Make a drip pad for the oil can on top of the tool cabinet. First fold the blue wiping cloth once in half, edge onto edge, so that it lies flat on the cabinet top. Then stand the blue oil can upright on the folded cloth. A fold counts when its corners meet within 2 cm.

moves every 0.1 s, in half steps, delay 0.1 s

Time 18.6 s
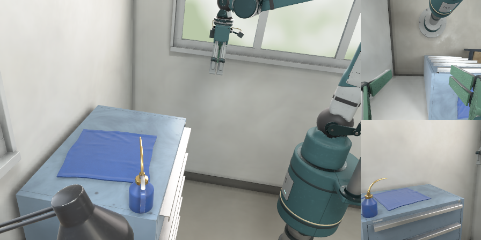C528 R554615599500600500485500401164e684491519

hold
R496500488500502500500
R487500470500506500496
R477502444500512500500
R467504422500516500492
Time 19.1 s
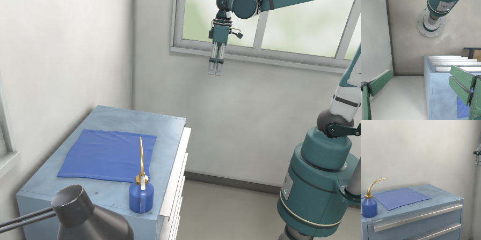C528 R552615594500600500482500402162e684491519

R462504405498518501500
R459504402498518501497
R459502402496518501500
R458502401494520502497
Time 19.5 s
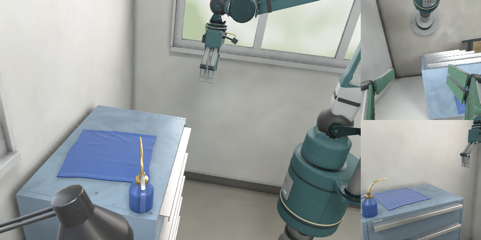C528 R542616571501600502466502406153e686491521

R460504400494520502500
R460504400494520502497
R458504401494520502500
R458504401494518502496
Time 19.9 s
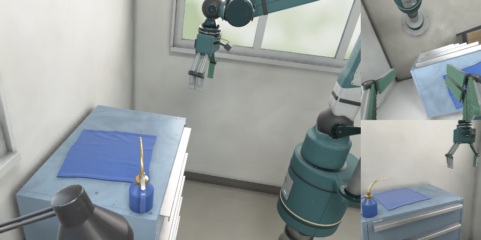C528 R533617549501600502451502413147e683490524

R458504401494518502500
R458504401494520502497
R458504401494520502500
R458504401494520502497
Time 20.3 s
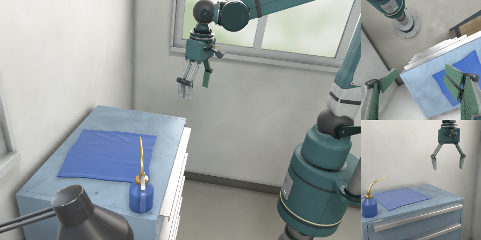C528 R524618526501600502438502421140e675490526

R458504401494520502500
R458504401496518501496
R457504402496518501500
R457504402494520502497
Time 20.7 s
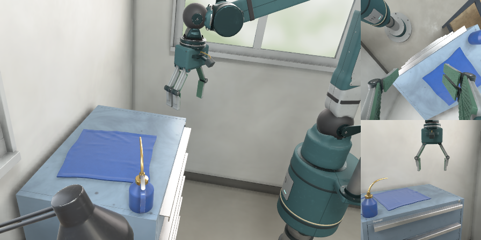C528 R514618504501600502427502432133e664490524

R458504401494520502500
R457504399494520502497
R457504399496520501500
R458504401496520501497
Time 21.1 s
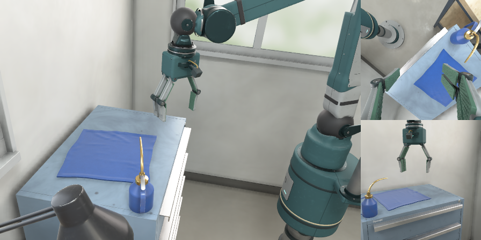C528 R505619482501600502417502444127e651492519

R457504402497518502500
R457504402497518502496
R458504401494520502500
R457504402494520502497
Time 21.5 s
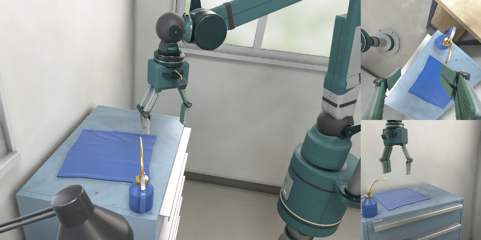C528 R496620459501600502409501458120e638495512

R458504401497520502500
R457504399497520502500
R462504415496516501500
R472504438496512501500
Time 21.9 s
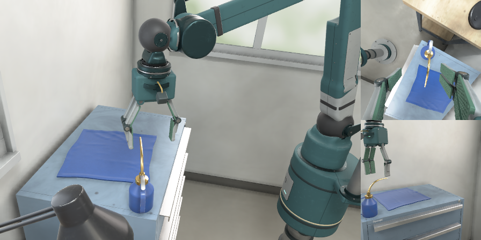C528 R487621438501600502404502471117e626500503

R480502458497510502500
R485500468497506502503
R491500482
hold
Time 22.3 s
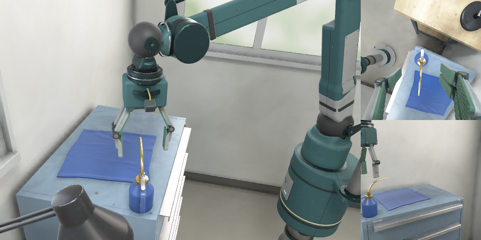C528 R484621431501600501403501476117e622502500

R500500500
R498502501498502501495
R500500500
hold
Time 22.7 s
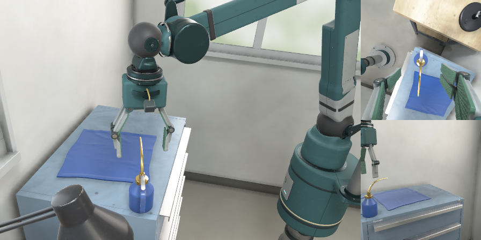C528 R484621431500600500403500477120e622502500

R500500500500498500505
hold
hold
R499504498500502500500
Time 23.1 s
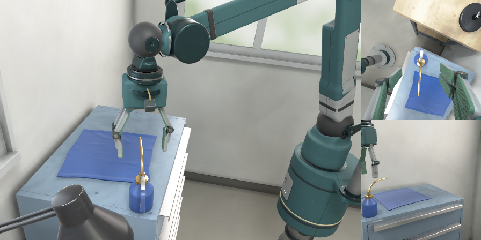C528 R484621431500600500403500476115e622502500

R500526497500506500500
R499552496500508500500
R499572496500508500500
R500584497500508500500
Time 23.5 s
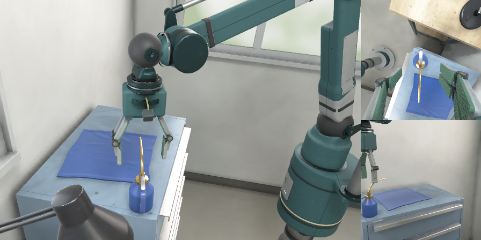C528 R484629430500600500402500481115e621503499

R500588497
R500586497
R500578500
R500566500
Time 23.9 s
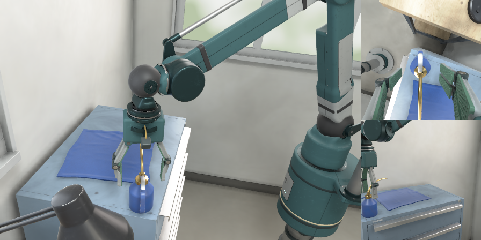C528 R484651430500600500401500483115e612507495

R500552500
R500540500
R501520502
hold
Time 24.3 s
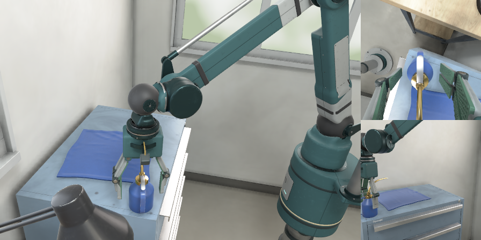C528 R484660430500600500401500483115e609509493

hold
R499500498500500500460
R499500498500500500460
R500500500500500500460
hold
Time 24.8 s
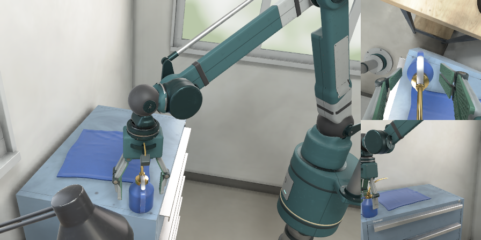C528 R484660430500600500401500483115e609509493

hold
R500500500500500500460
R500500500500500500469
hold
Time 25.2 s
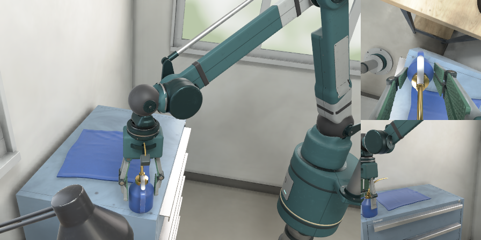C528 R484660430500600500401500483075e609509493

hold
hold
R500488500
R500466500
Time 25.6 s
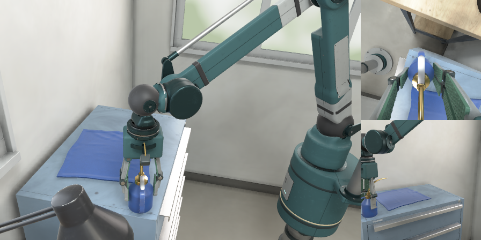C528 R484660430500600500401500483075e609509493

R500454500
R500454500
R500466500
hold
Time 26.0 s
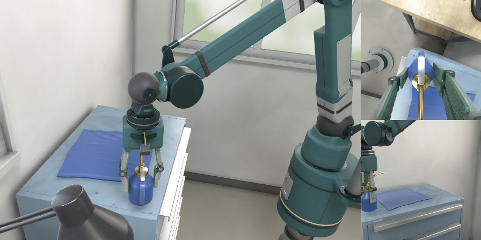C528 R484650430500600500401500483075e613507495

hold
hold
hold
R472498507500502500500
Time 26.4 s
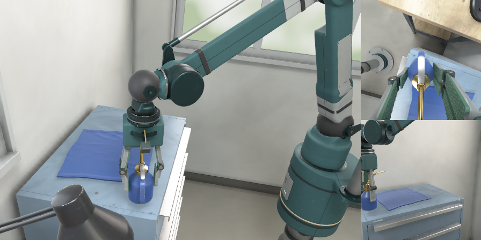C528 R484650430500600500401500483075e613507495

R440500511500506500500
R417506514499508498500
R408506516500510500500
R402506518500510503500
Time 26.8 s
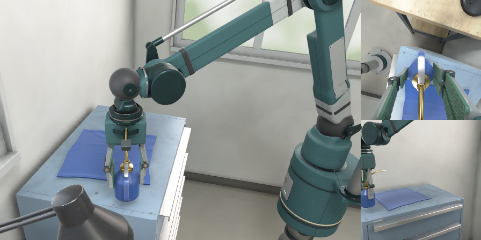C528 R467651432502600500401502489075e600514493

R410512517500508503500
R439526512501506504500
R469540506
R491536502
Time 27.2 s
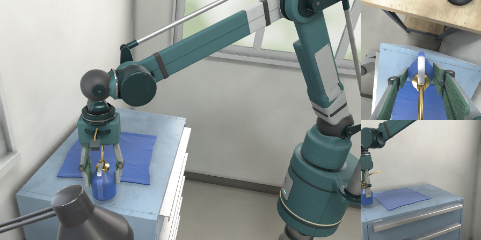C528 R453657435501600500400501494075e589522491

R498528501500500503500
R502512499
hold
hold
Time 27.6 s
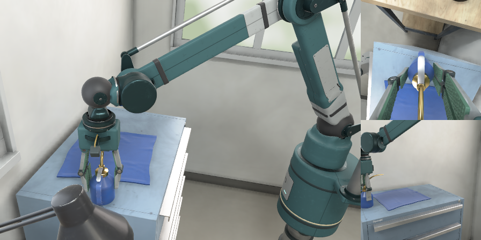C528 R453660435500600500400500494075e589522491

R499510498500500500540
hold
hold
hold
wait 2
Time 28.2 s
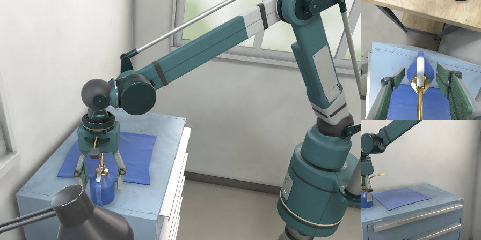C528 R453661435500600500400500494115e588522491

hold
hold
R501494502
R500468500
R500436500
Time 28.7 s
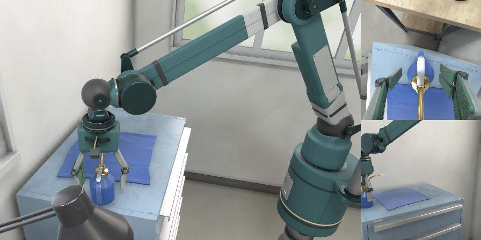C528 R453660435500600500400500494115e589521491

R502410499
R501398502
R500394500
R501398504498498501496
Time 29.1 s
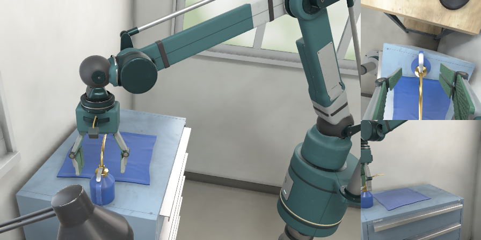C528 R453639435500600500400500494115e596516494

R508418519498492501500
R514444540500482500490
R519480556500474500500
R523508571500468500483
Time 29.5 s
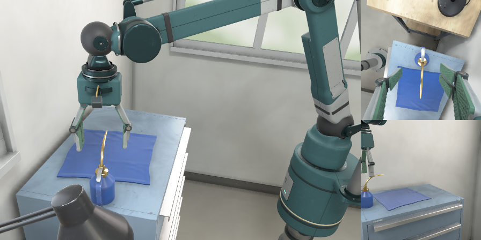C528 R454624440500600500401500487115e600513497

R523520578500466500500
R525522577500464500494
R525522577502464499500
R525524577502466499494
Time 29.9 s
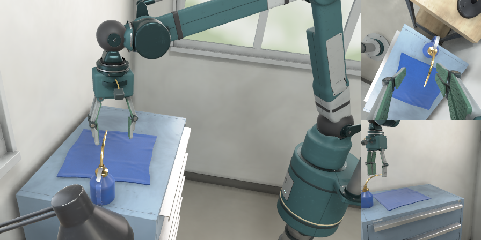C528 R460628458499600499409499458092e609506506

R523528578503466498500
R524528580504464499492
R523526576504464499500
R525524577503466498494
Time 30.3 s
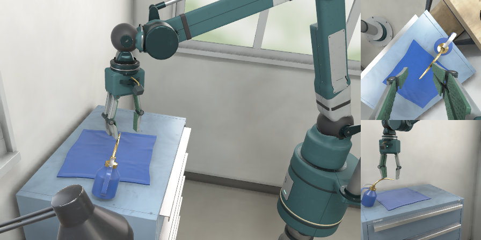C528 R466633476499600498424498435077e614503512

R523524578503466498500
R524522580504466499493
R525524577504466499500
R525524577503464498494
